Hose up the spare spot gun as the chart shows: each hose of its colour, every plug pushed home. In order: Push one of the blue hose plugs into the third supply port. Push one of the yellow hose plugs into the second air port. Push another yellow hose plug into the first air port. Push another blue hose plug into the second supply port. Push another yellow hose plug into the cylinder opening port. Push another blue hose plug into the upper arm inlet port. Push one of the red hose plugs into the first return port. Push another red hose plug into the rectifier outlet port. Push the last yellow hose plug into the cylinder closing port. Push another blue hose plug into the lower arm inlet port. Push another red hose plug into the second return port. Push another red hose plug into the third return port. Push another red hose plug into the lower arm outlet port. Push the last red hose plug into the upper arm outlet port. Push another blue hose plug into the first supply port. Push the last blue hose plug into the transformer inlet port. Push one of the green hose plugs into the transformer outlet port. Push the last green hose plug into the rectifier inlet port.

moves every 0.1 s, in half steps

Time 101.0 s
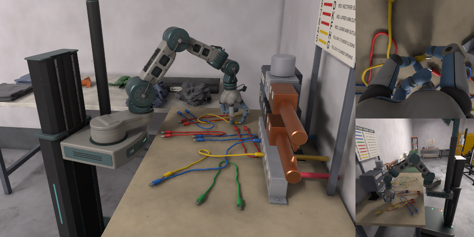C522 R563643594508600499487500401000t500489656i549500657m500507658r523500598e497542576

hold
Rt500502501
Rt500505502
Rt500511500
Rt500491502m500508501
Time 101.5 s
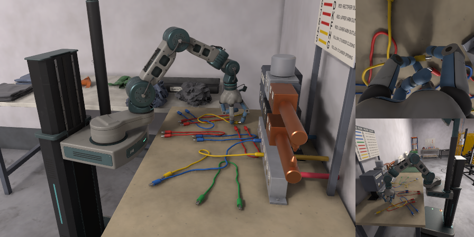C522 R563642594508600500486501401000t500490658i549500657m500507659r523500598e497542576

Rt500489499m500508501
Rt500489499m500508501
Rt500489498m500508500
R499502503t500490497m500508501
Rt500490498m500505500
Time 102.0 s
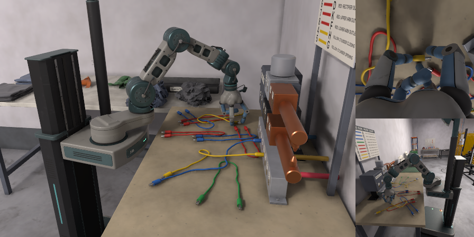C522 R563643594507600499486500401021t500478655i549500657m500518660r523500598e498543576

Rt500498501
Rt500503503m500504499
Rm500502499
hold
Rt500503501
